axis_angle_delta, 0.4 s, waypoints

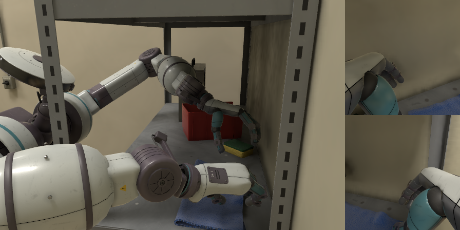R 788 -274 65, 20 59 -78, 96 4 27, 41, tips 21 27 154, 30 89 155, 6 89 154. L 804 -10 91, 27 -43 -86, -95 5 -32, 84, tips 21 -6 153, 30 -110 155, 6 -110 155. Camera 752 -858 431, -17 94 -28, 98 18 -1

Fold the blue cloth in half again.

right position: 0.6 6.5 -0.9; rotation: -0.40 -0.20 0.90 26.5; gripper: 4.1; index: 0.0 0.0 0.0; middle: 0.0 0.0 0.0
left position: -4.6 12.7 3.5; rotation: -0.29 -0.04 0.96 23.0; gripper: 8.4; thumb: 0.0 0.0 0.0; index: 0.0 0.0 0.0; middle: 0.0 0.0 0.0
